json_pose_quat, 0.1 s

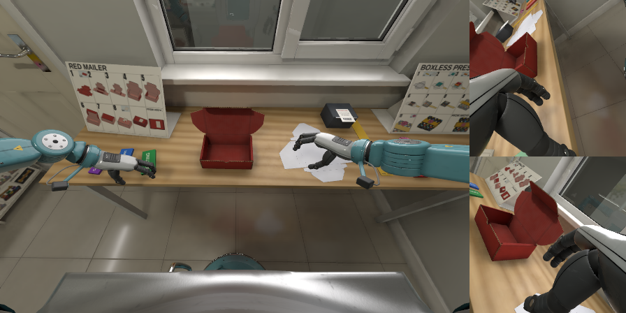R 457 -229 891, 17 34 -93, 77 54 34, 60, tips 15 9 124, 21 84 125, 4 84 125. L 417 340 818, 0 0 -100, -31 95 0, 84, tips 15 3 124, 22 -96 126, 4 -96 125. Base. Head 0 54. Camera 158 0 1308, 58 0 -81, 0 -100 0
{"right": {"position": [0.457, -0.229, 0.891], "rotation": [0.002, 0.437, 0.879, 0.192], "gripper": 0.060, "thumb": [0.015, 0.009, 0.124], "index": [0.021, 0.084, 0.125], "middle": [0.004, 0.084, 0.125]}, "left": {"position": [0.417, 0.340, 0.818], "rotation": [0.001, 0.155, -0.988, -0.001], "gripper": 0.084, "thumb": [0.015, 0.003, 0.124], "index": [0.022, -0.096, 0.126], "middle": [0.004, -0.096, 0.125]}, "base": [0.000, 0.000, 0.000], "head": [-0.002, 0.948]}

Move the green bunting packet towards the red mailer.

{"right": {"position": [0.458, -0.229, 0.891], "rotation": [0.001, 0.437, 0.879, 0.192]}, "left": {"thumb": [0.015, 0.002, 0.124], "index": [0.021, -0.096, 0.126]}, "base": [0.014, 0.006, -0.004]}
